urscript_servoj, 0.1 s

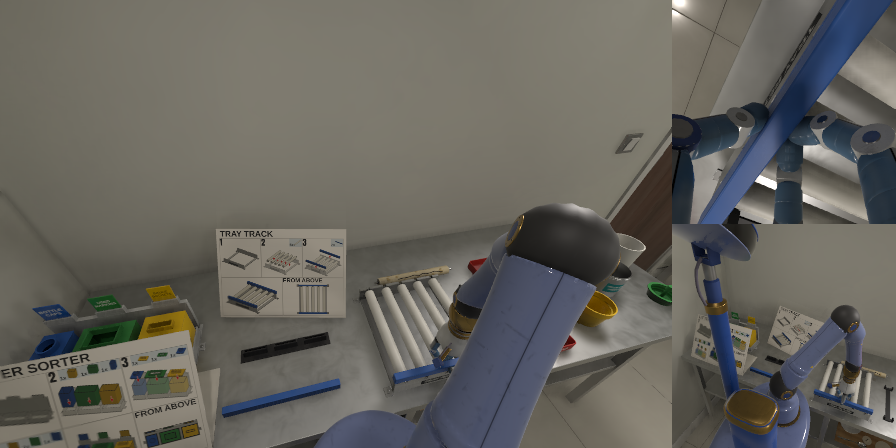R joints 53 31 12 129 -21 23 -23, 309 -241 81, -4 -2 -100, 100 0 -4, 10, tips 0 -19 146, 5 8 142, -5 8 142. Torso joints 589. Base. Camera 24 131 827, 77 -18 -61, -23 -97 0
servoj([0.9193, 0.5370, 0.2008, 2.2508, -0.3710, 0.3999, -0.4027])
rq_move(237)
set_thumb([0.000, -0.019, 0.146])
set_index([0.005, 0.008, 0.142])
set_middle([-0.005, 0.008, 0.142])
set_torso([0.589])
set_base([0.000, 0.000, 0.0000])

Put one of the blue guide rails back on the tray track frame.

servoj([0.8971, 0.5481, 0.1804, 2.2496, -0.3827, 0.3878, -0.3805])
rq_move(255)
set_thumb([0.000, 0.005, 0.132])
set_index([-0.012, -0.007, 0.127])
set_middle([0.012, -0.007, 0.128])
